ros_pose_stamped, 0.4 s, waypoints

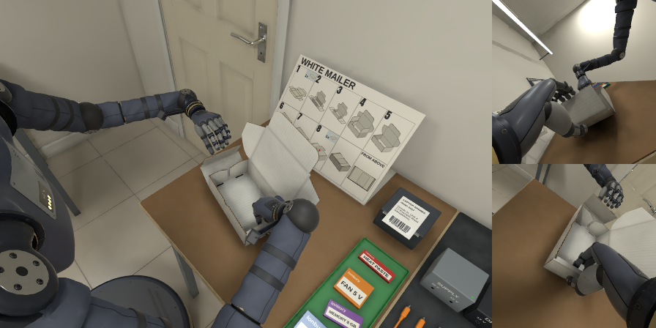R 520 -154 842, 1 1 -100, 8 100 1, 1, tips 15 33 123, 17 52 121, 6 46 61, -10 43 55, -22 42 50. L 533 127 899, -1 -78 -62, 0 62 -78, 70, tips 15 -5 125, 21 -92 126, 4 -89 125, -13 -89 122, -28 -90 108. Base. Camera 244 -478 1569, 37 55 -75, 84 -55 1
right_pose: {position: {x: 0.5199, y: -0.1539, z: 0.8421}, orientation: {x: 0.038, y: 0.999, z: 0.005, w: 0.004}}
right_gripper: {position: 0.0009}
right_thumb: {thumb_x: 0.0153, thumb_y: 0.0333, thumb_z: 0.1228}
right_index: {index_x: 0.0175, index_y: 0.0524, index_z: 0.1209}
right_middle: {middle_x: 0.0064, middle_y: 0.0461, middle_z: 0.0611}
right_ring: {ring_x: -0.0099, ring_y: 0.0431, ring_z: 0.0554}
right_little: {little_x: -0.0221, little_y: 0.0423, little_z: 0.0505}
left_pose: {position: {x: 0.5332, y: 0.1272, z: 0.8993}, orientation: {x: -0.002, y: -0.900, z: 0.436, w: 0.004}}
left_gripper: {position: 0.0699}
left_thumb: {thumb_x: 0.0151, thumb_y: -0.0052, thumb_z: 0.1247}
left_index: {index_x: 0.0209, index_y: -0.0916, index_z: 0.1257}
left_middle: {middle_x: 0.0038, middle_y: -0.0886, middle_z: 0.1255}
left_ring: {ring_x: -0.0127, ring_y: -0.0894, ring_z: 0.1217}
left_little: {little_x: -0.0278, little_y: -0.0896, little_z: 0.1084}
base: {forward: 0.0000, left: 0.0000, turn_left: 0.000}

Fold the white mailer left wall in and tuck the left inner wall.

right_pose: {position: {x: 0.5185, y: -0.1562, z: 0.8494}, orientation: {x: 0.038, y: 0.997, z: 0.066, w: 0.002}}
right_gripper: {position: 0.0030}
right_thumb: {thumb_x: 0.0153, thumb_y: 0.0318, thumb_z: 0.1218}
right_index: {index_x: 0.0175, index_y: 0.0518, index_z: 0.1199}
right_middle: {middle_x: 0.0064, middle_y: 0.0459, middle_z: 0.0606}
right_ring: {ring_x: -0.0100, ring_y: 0.0432, ring_z: 0.0553}
right_little: {little_x: -0.0221, little_y: 0.0413, little_z: 0.0515}
left_pose: {position: {x: 0.5347, y: 0.1394, z: 0.8738}, orientation: {x: -0.009, y: -0.896, z: 0.443, w: 0.008}}
left_gripper: {position: 0.0479}
left_thumb: {thumb_x: 0.0150, thumb_y: -0.0147, thumb_z: 0.1247}
left_index: {index_x: 0.0209, index_y: -0.0777, index_z: 0.1255}
left_middle: {middle_x: 0.0038, middle_y: -0.0767, middle_z: 0.1254}
left_ring: {ring_x: -0.0127, ring_y: -0.0784, ring_z: 0.1216}
left_little: {little_x: -0.0276, little_y: -0.0789, little_z: 0.1092}
base: {forward: 0.0000, left: 0.0000, turn_left: -0.001}
